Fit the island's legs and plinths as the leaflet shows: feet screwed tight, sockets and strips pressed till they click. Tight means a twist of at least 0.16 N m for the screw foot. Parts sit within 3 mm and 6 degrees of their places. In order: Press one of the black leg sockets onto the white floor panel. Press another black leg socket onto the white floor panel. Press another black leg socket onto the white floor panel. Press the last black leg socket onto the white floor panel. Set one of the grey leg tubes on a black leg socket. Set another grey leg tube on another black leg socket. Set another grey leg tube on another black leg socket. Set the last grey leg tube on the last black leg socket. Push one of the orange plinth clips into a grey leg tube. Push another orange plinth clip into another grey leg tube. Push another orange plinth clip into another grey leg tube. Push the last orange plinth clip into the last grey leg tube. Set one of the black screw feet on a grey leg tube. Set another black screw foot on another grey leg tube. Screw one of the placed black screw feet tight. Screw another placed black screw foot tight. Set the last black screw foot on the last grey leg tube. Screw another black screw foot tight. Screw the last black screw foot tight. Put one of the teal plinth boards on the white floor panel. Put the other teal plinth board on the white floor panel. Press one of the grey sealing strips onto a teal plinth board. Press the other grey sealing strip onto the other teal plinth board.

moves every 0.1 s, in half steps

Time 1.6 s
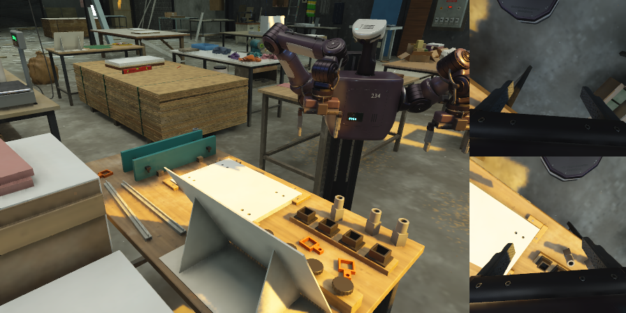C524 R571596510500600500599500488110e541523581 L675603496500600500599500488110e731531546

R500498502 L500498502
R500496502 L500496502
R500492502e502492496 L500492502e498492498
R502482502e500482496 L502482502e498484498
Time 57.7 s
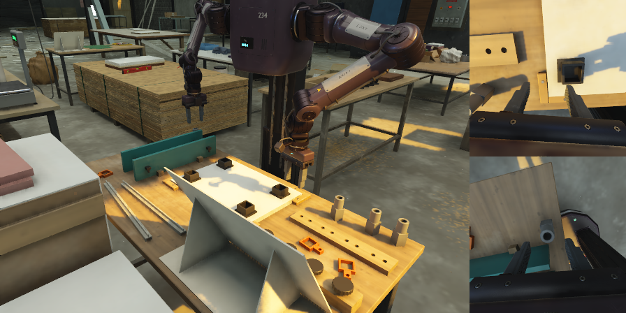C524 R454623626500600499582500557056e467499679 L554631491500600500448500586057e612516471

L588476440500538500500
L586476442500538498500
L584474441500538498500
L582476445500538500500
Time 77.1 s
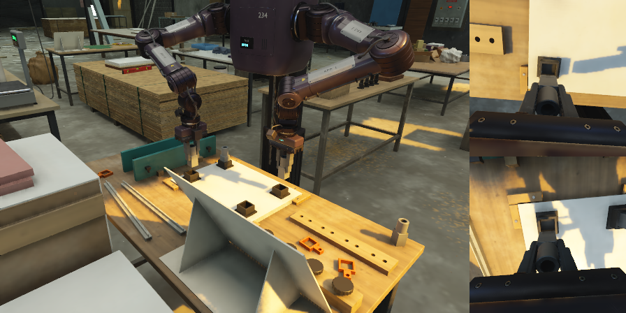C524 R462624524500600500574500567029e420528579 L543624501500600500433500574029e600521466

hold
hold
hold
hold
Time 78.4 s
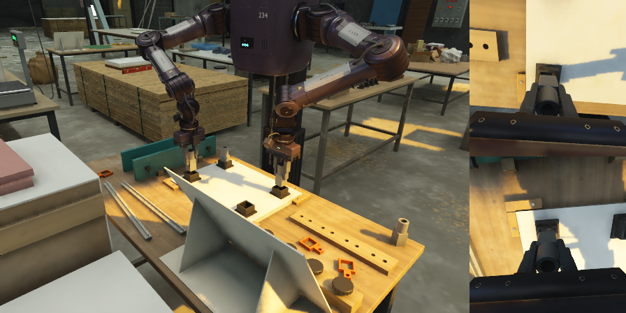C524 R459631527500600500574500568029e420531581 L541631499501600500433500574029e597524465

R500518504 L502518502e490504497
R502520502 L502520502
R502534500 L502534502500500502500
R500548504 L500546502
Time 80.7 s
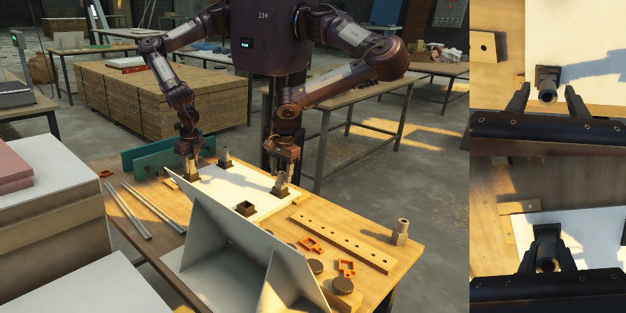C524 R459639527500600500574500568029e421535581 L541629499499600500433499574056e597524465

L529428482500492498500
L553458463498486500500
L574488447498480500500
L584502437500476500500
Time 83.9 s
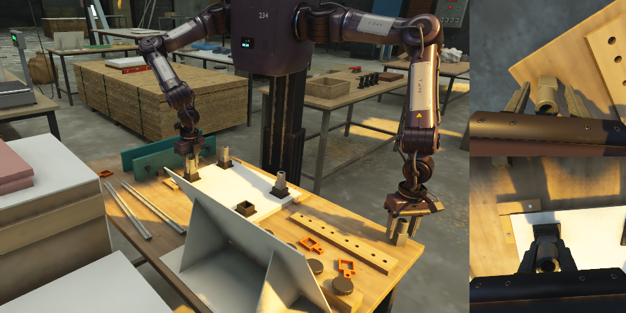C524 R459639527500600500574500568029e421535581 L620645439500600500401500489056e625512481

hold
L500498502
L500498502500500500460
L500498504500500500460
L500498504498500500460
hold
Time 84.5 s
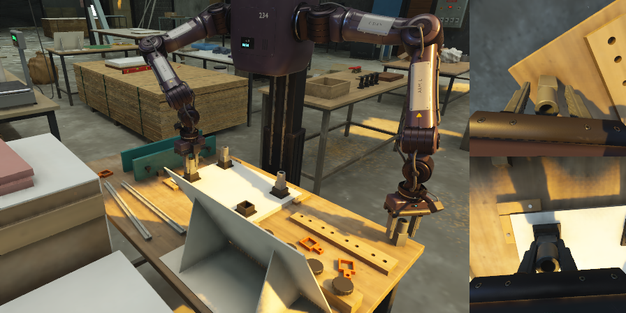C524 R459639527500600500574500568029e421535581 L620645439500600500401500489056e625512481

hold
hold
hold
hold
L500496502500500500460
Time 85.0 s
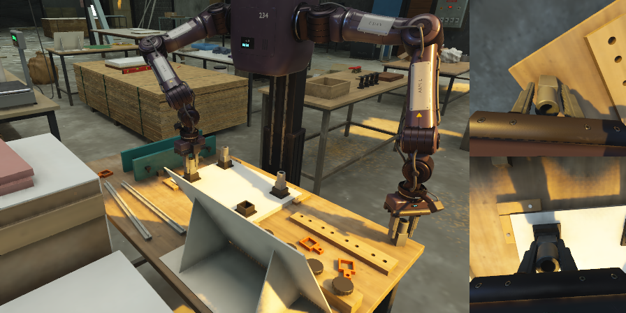C524 R459639527500600500574500568029e421535581 L620645439500600500401500489035e625512481

L500496502500500500465
hold
L500498504
L500480504
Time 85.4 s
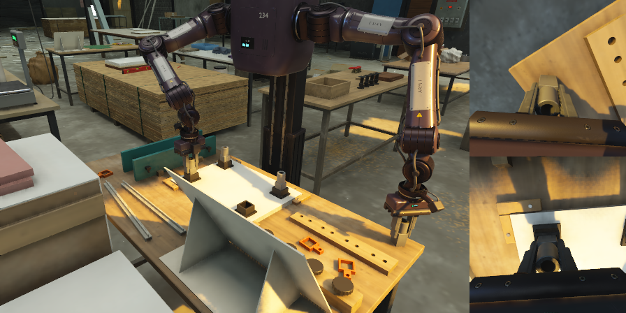C524 R459639527500600500574500568029e421535581 L620644439500600500401500490029e625512481

L500448504
L475440510500496500500
L432462524500488500500
L402480532500484498500
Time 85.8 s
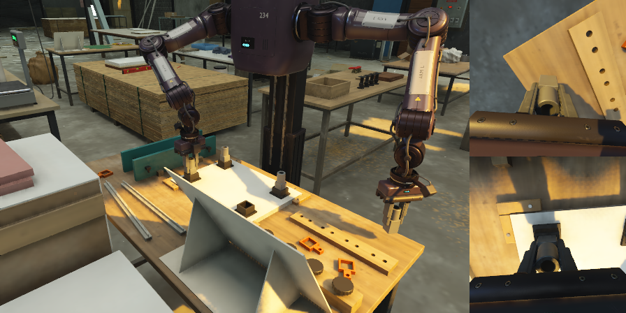C524 R460639527500600500574500568029e421535581 L611635442500600499401500483029e631508487

R498500504500500500500 L394486533500484498500
L394486533502484500500
L393486535502482502500
L393486537500484502500
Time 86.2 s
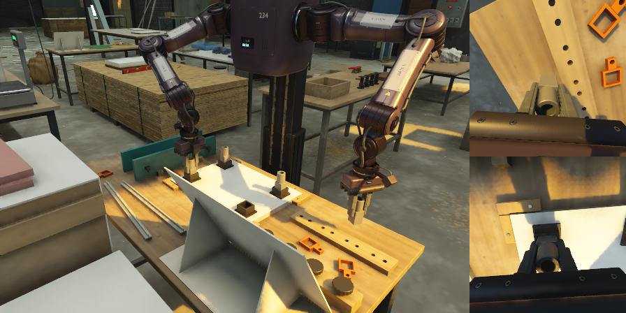C524 R459639527500600500574500568029e421535581 L587632449500600500404500471029e628510484

L395488535500484500500
L395488535500484500500
L395488535500484500500
L393486535500482500500
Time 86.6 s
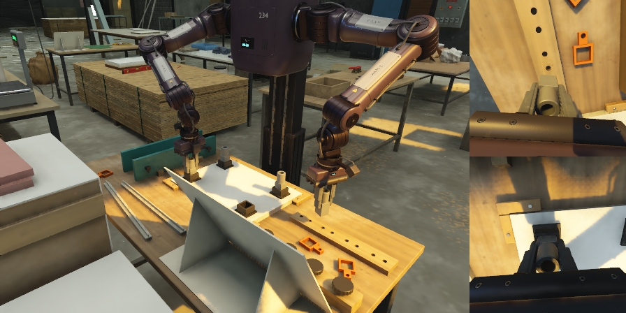C524 R459639527500600500574500568029e421535581 L564630456500600500409500459029e620513476

L395486535500482500500e433518453
L395488535500484500500e427514453
L395488535500484500500e417518456
L395488535500482500500e410516460
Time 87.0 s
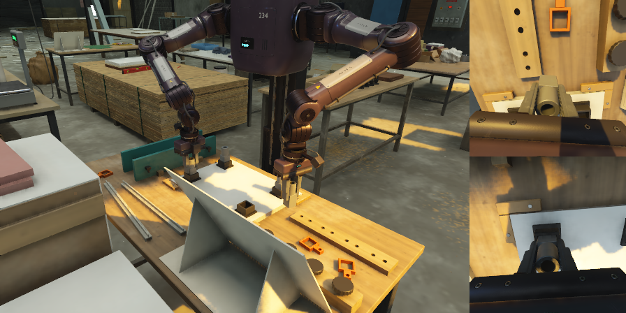C524 R459639527500600500574500568029e421535581 L540628463500600500415500448029e604517467

L395486535500482500500e408516466
L395486535500484500500
L395488535500484500500
L404490532500484500500
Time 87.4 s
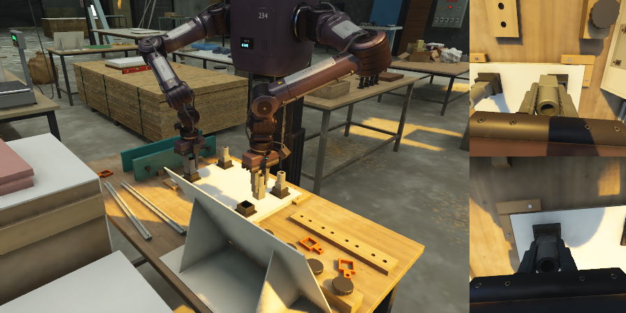C524 R459639527500600500574500568029e421535581 L517625470501600500422501437029e584521461

L422490527500486500500
L451492519
L479496511500498502500
hold
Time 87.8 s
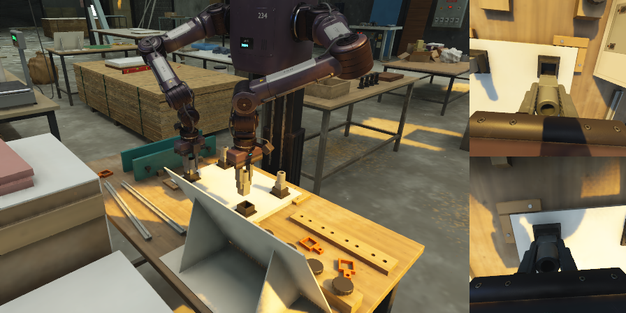C524 R459639527500600500574500568029e421535581 L508624473500600500425500433029e573523460

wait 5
L500498504
hold
hold
hold
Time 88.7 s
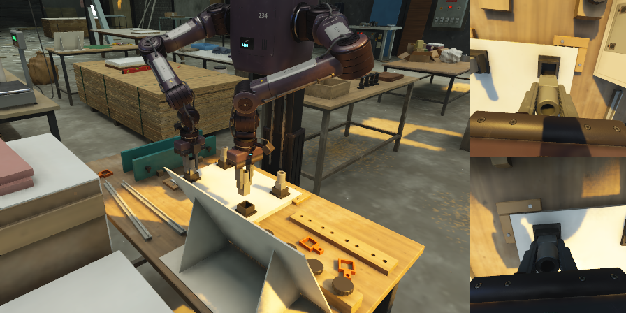C524 R459639527500600500574500568029e421535581 L508624473500600500425500433029e573523460

L509520493498498500500
L515542485
L511538491
L502524498
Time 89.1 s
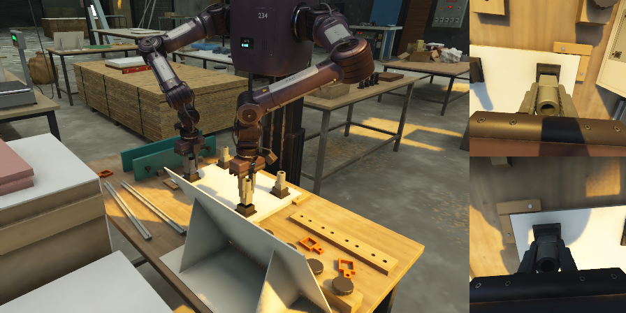C524 R459639527500600500574500568029e421535581 L510632471500600500426500433029e574525461

L500518504500500500500
L500520504
L500534502
L502544502e482516505
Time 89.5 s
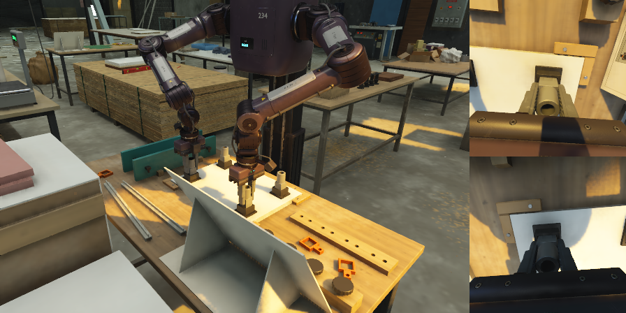C524 R459639527500600500574500568029e421535581 L510639471500600500426500433029e573528462

L502530502
hold
L502506502
R498500502 L502500502
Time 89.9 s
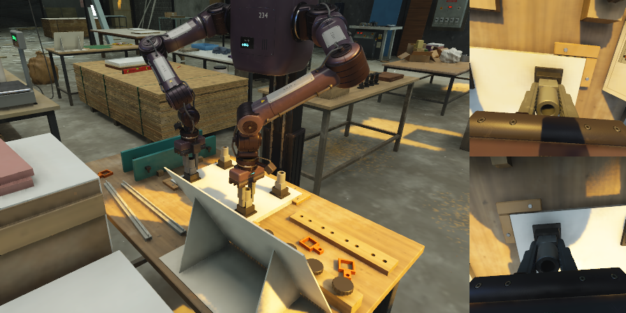C524 R459639527500600499574500568029e421535581 L510639471500600500426500433029e571529462

L502498502
hold
hold
R500500504500500502536 L502498502500500500531
hold
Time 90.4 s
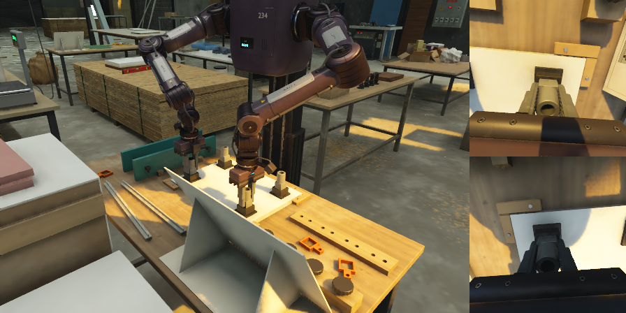C524 R459639527500600500574500567029e421535581 L510639471500600500426500433029e572529462

hold
hold
hold
hold
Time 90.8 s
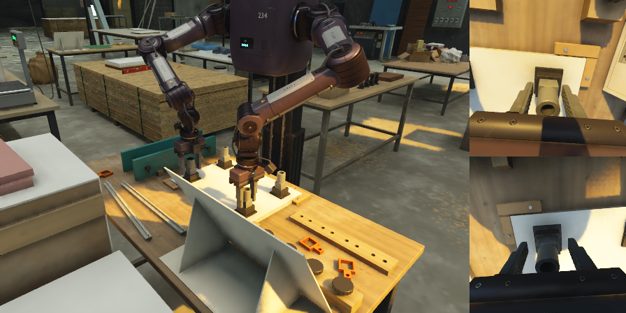C524 R459639527499600500574501567065e421535581 L510639471500600500426500433053e572529462

hold
hold
R500472502 L500474502
R500428502500500498500e484464503 L500428502
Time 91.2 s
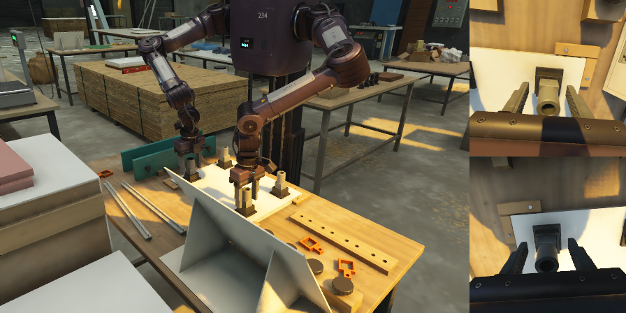C524 R459637527499600500574500568065e421534581 L510637471500600500426500433060e573528461

R488410503500494498500e477450511 L504410500
R465426508500482500500 L515428493
R437458514500468500500 L527458484
R411488516500456500500 L536482472500502498500
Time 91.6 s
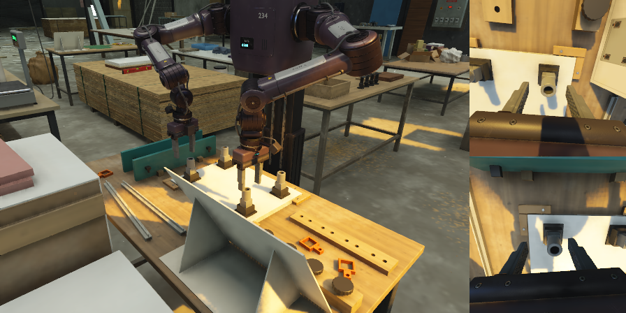C524 R452622529500600500564500577065e416524587 L513622469500600500426500433060e580520460

R394504519500448500500 L546498467
R390506521500446500500 L553506461500502500500
R393504519500446500500 L557514462500504500500
R394502521500446500500e493474522 L557518462
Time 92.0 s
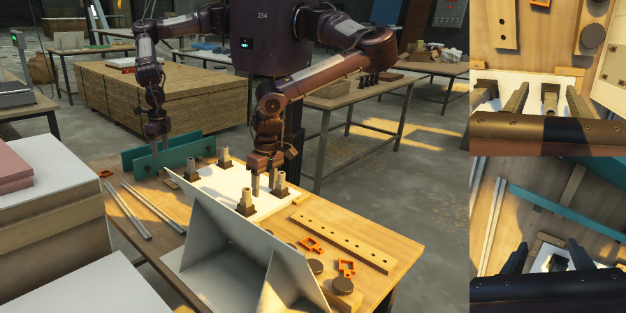C524 R428623532500600500528500596065e413519597 L524623460501600500424500434060e590519462

R392502521500444500500 L555522462500502500500e532496508
R393502519500444500500 L553524461e528496508
R393504519500446500500 L551526463500502500500e524498508
R393504519500446502500 L553528463500504500500e520502507
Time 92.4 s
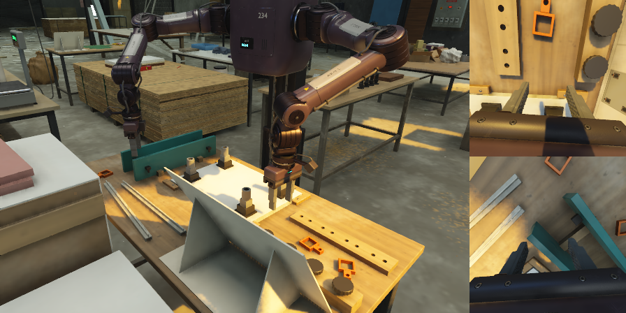C524 R404624537501600501487499599065e412515599 L536629451500600500423501436060e597518464

R393504519498444502500 L553528463e518504507
R394508521498442500500 L553528463498502500500e512500505
R400526519500440500500 L553528463e510502505
R413552516500436502500 L551528463500502502500
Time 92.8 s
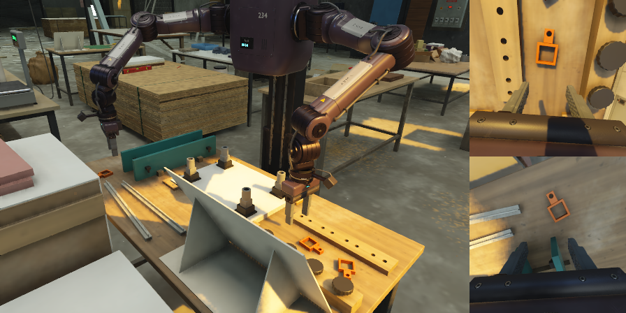C524 R380627541501600500446500584065e413515593 L547635443501600500422500437060e601518465

R437564512500440502500e524560439 L546526469500502500500
R466560506500454502500e529564452 L536518474
R488544505498472502500 L521510485500502500500
hold
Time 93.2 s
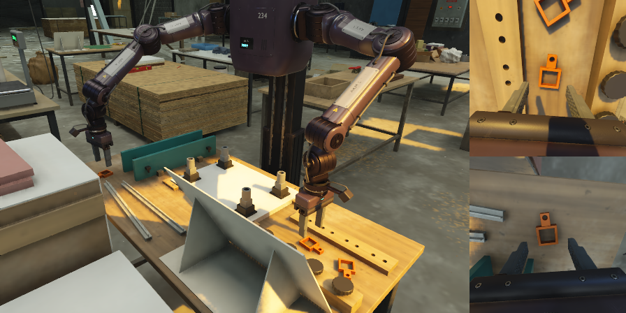C524 R370640542500600500420500560065e417526584 L555640437501600501421501438060e602520466

R504502504500498500500 L502498502
hold
hold
hold
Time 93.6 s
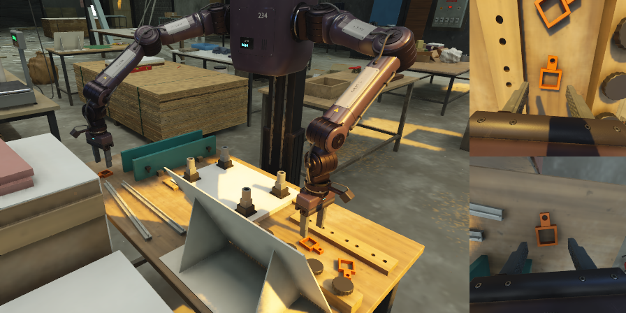C524 R370640542500600500420500560065e417526584 L555640437501600500421501438060e602520466

hold
hold
R506498504
hold
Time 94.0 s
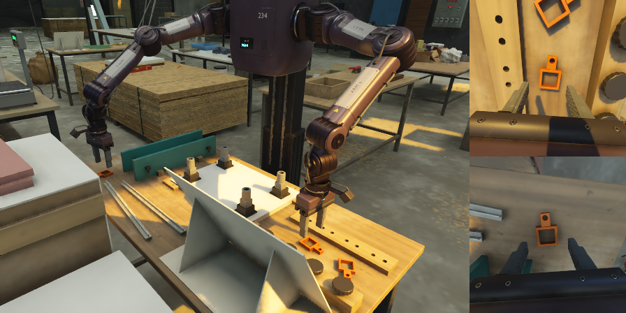C524 R371640542500600500420500560065e417526584 L555640437501600500421501438060e602520466

R504498504
hold
hold
R502528502 L498528500500502500500
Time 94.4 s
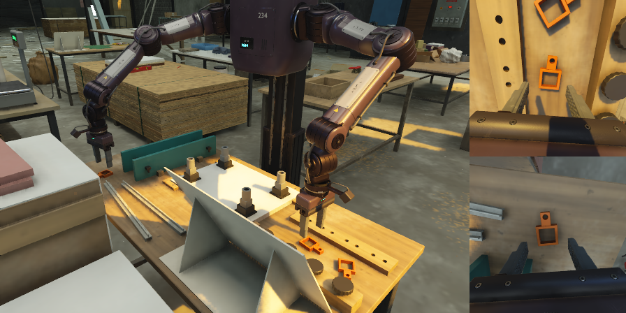C524 R371641542500600500420500560065e417526584 L555641437500600500421500439060e602520466

R502554500500498500500 L496556498500504500500
R504552498 L500554500
R502532500 L500534500
R502514504 L502514502
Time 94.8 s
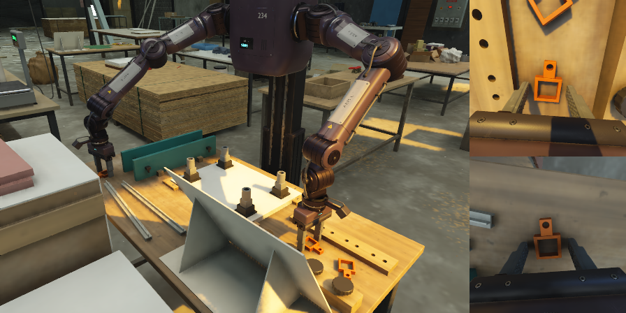C524 R371651542501600501419500559065e424537577 L554651436501600501420501440060e596525465

L502502504498500502500
hold
hold
hold
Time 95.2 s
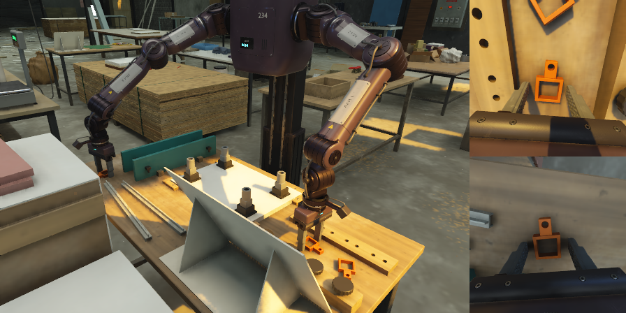C524 R371651542500600500419500559065e424538577 L555651436500600500420500440060e596525465

hold
R504498504500500500460 L500498502500500500460
R506496504500500500460 L502498502500500500460
R506496504498500500460 L502498502500500500460
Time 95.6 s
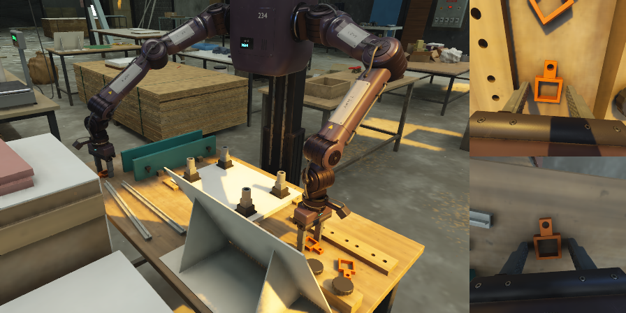C524 R371651542500600500419500559065e424537577 L555651436500600500420500440060e596525465

hold
R504498504500500500460
R504498502500500500460
R504498504500500500490 L500498502500500500460
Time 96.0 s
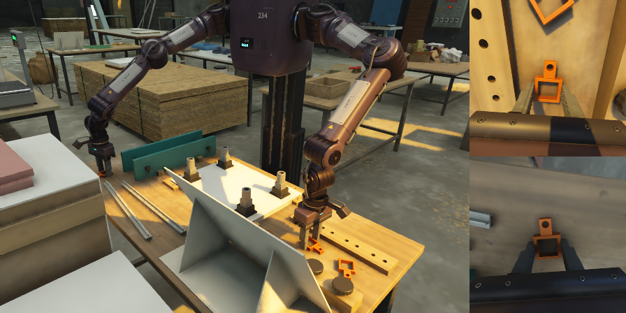C524 R371651542500600500419500559041e424537577 L555651436500600500420500440041e596526465

R504498504500500500490 L500498502500500500460
R504498504500500500490
hold
R504480506 L500480502
R504450506 L502448502
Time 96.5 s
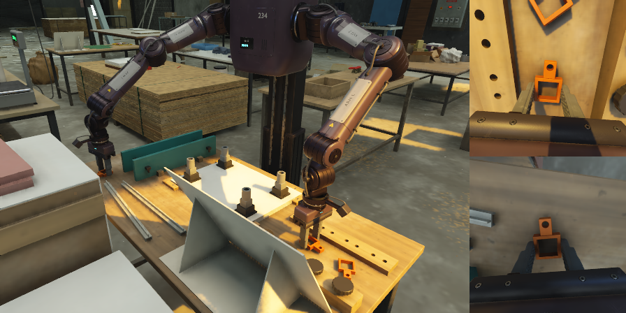C524 R371648542500600500419500559041e423535578 L555648436500600500420500440041e597525465

R512420503500502500500 L497438518500488500500
R530404502500504500500 L491452545500468500500
R550406497500506500500 L488466563500454500500
R571422493500506498500 L486470565500450500500e514490505
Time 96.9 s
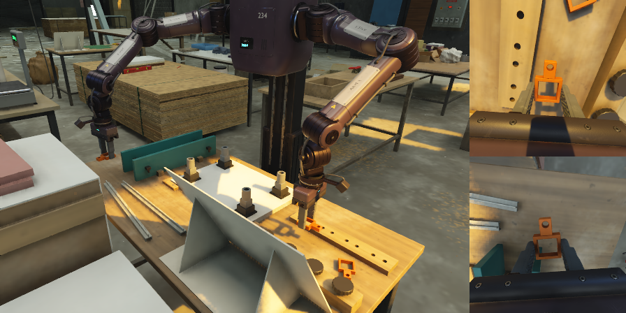C524 R378629541499600499421500562041e413518593 L552638446500600500438500421041e605520467

R589444490500506498500 L486472565500450500500
R601468487500506498500 L484470563500450500500
R607486485500506498500 L484470565500450500500
R607492485500506500500 L486470565502450500500
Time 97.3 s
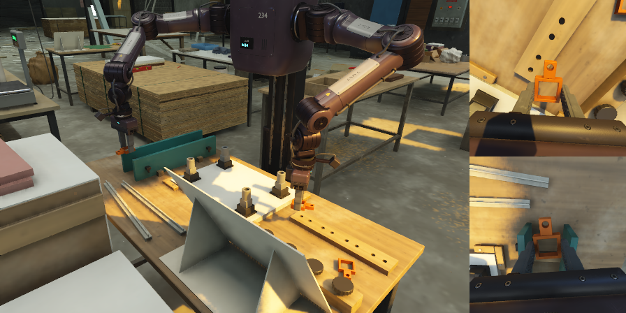C524 R401623538500600499424500565041e412513600 L549632460500600499473499404041e608518469

R607494487500506500500 L486472565502450500500
R609494487500506498500 L486472565500448500500
R609494485500506498500e504506470 L486472565500448500500
R607494487502506500500e504504466 L485474567500450500500
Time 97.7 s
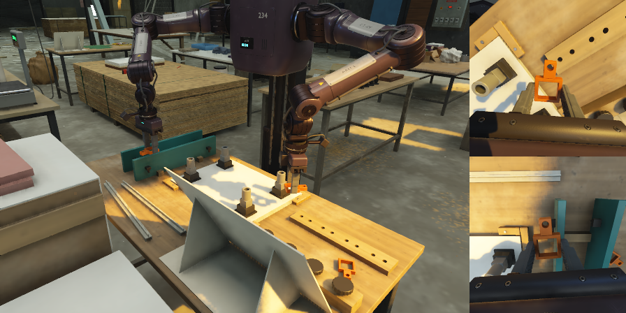C524 R424621534500600500427500569041e412514598 L545625474500600499511499401041e610518470

R607494487500506500500e507510462 L483476567502450500500
R609494487500506500500e509512456 L483478567502448500500
R607492487500506500500e514514447 L485482569500448498500
R607494485500506498500 L485484571500448500500
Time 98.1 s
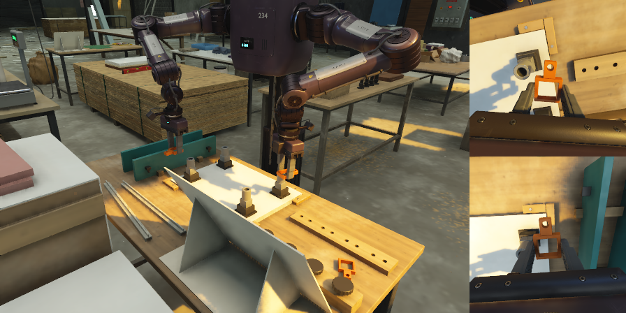C524 R448620531500600500431500572041e414517589 L542621489500600500549500413041e607520468

R595496488500506498500 L486486563500454500500e467512486
R573494491 L489490549500466500500
R544496497500502500500 L492496532500480500500
R520498501 L497498514500490500500
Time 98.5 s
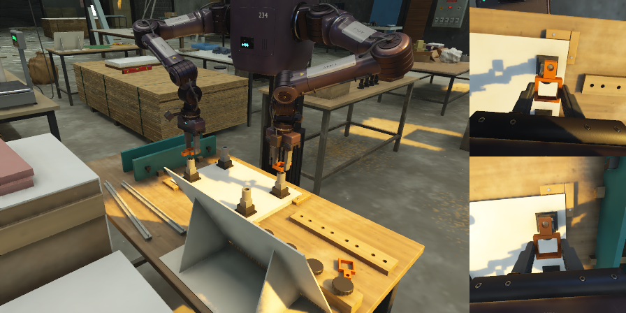C524 R462619529500600500433500574041e417520579 L540620498500600500567500425041e601523466

hold
R500500502
hold
R494504498 L503504508
R487514491 L509514515
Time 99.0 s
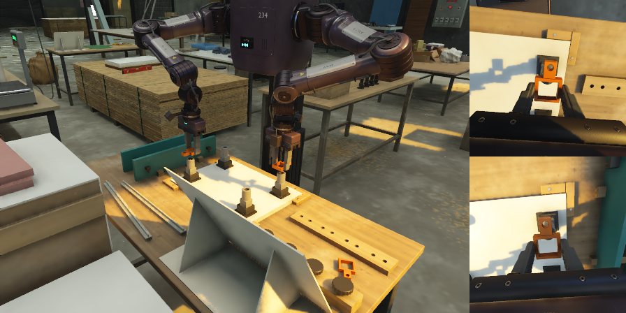C524 R461620528500600500433500574041e418520579 L540620498500600500567500426041e601523466

R485520491 L511520515
R492520497 L507520509
R498518502 L502518504
R500518502 L500518502
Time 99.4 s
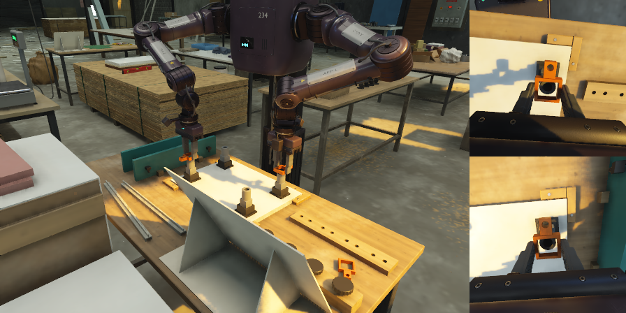C524 R459624527500600500433500574041e418522579 L542624500500600500567500426041e601525467

R500524502 L500524502
R500532504 L502532502
R502538502 L500538502
R500538502 L500538502
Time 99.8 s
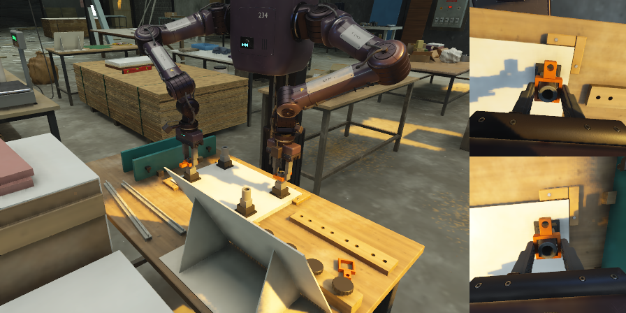C524 R459631527500600500433500574041e419526578 L541632500500600500567500426041e600528467

R500540502 L500538502
R500538502 L502538504e484514499
R502530502 L500530504
L500512502
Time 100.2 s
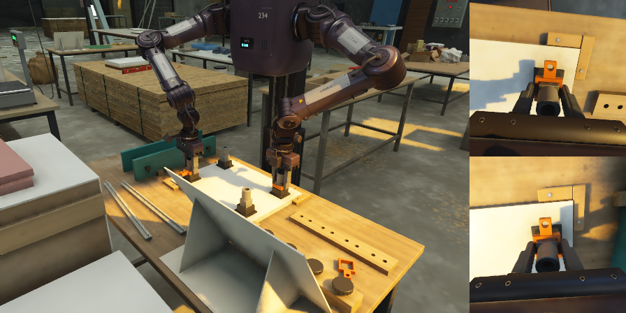C524 R459639527500600500433500574041e421530577 L541640500500600500567500426041e598531467

L502502502
hold
hold
R500502504500500500524 L502502502500498498524
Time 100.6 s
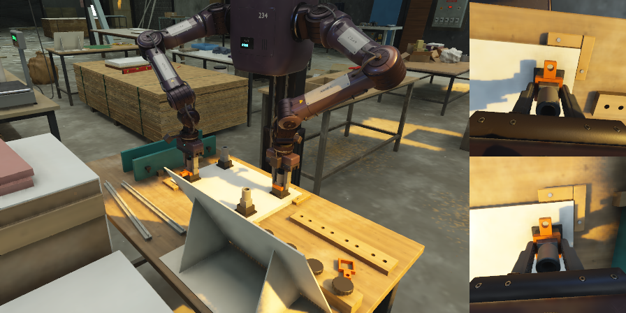C524 R459639527500600500433500574041e421530577 L541640500500600500567500426041e598531467

hold
L502502502500500500500
hold
hold
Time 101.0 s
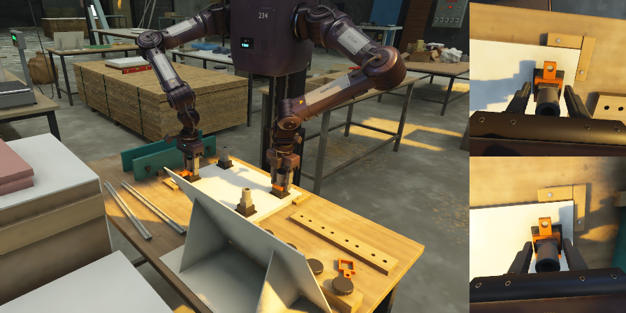C524 R459640527500600500433500574056e421530577 L542640500500600500567500426061e598531467

hold
hold
hold
R502474502 L500474502
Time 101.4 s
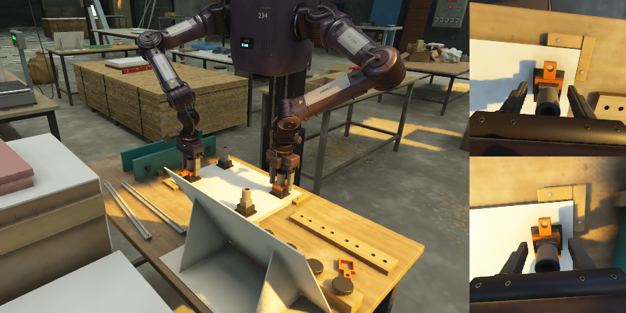C524 R459639527500600500433500574065e421530577 L542639500501600500567500426065e598531467

R502428502e486460503 L500428502
R495408508500498500500 L505408492500498500500
R485420521500492500500 L514420475500494500500
R469450538500484500500 L521450449500490500500
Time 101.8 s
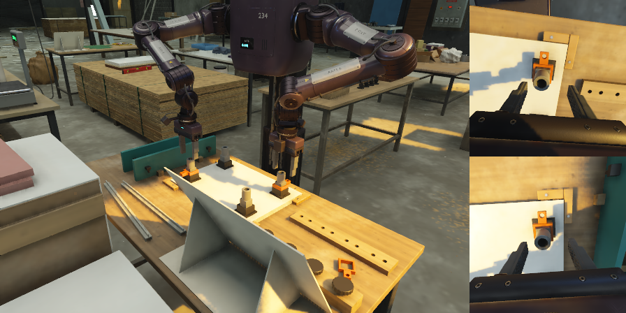C524 R457622530500600499430500571065e417521581 L543622496500600500570500428065e604523468

R454480555500476500500 L529484424500484500500
R445500567500470500500 L536508410500480498500
R441506570502468500500 L538516404500480498500
R441506570500466500500 L539520402500480500500
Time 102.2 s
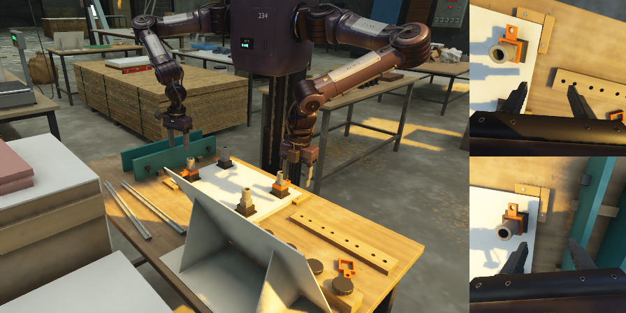C524 R445622544500600500415500553065e412517597 L551624475501600500579500439065e614517472

R441504572500466500500e493480582 L538522404500480500500
R443504574500468500500e499478578 L538524406498480500500
R441504572500468500500 L538524404498480500500
R441504572500466500500 L538524404500482500500
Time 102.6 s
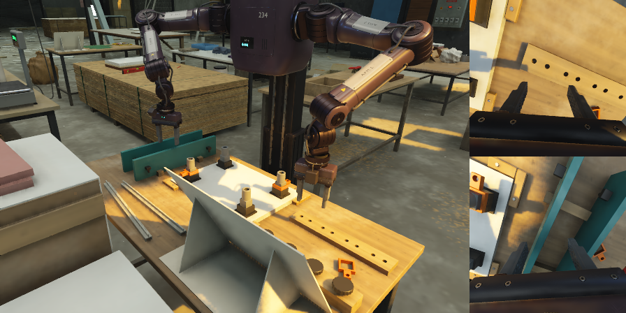C524 R432623559500600500405500530065e412512616 L559630454501600501588500452065e616516474

R441502570500466500500 L538522404500482500500
R443504570500468500500e521502578 L538522404498480500500
R441504572500468500500 L538524406498480500500e473510484
R441504574500466500500 L538524406498480500500e463514480
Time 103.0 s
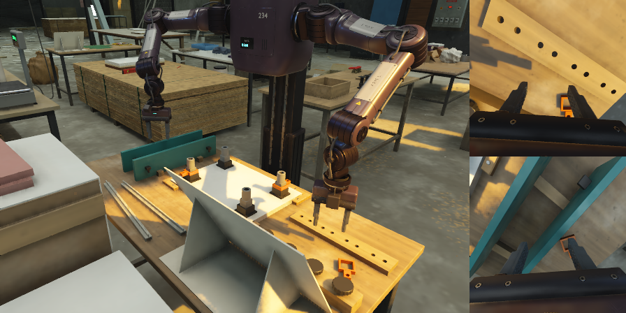C524 R419624575500600500400500505065e416511634 L568635432500600501594500465065e612518471

R441502570500466500500 L538522404498480500500e453520477
R448502563500472500500 L534520416500482500500
R461502547500478500500 L526514436498486500500
R478502533502486502500 L517508461498492500500
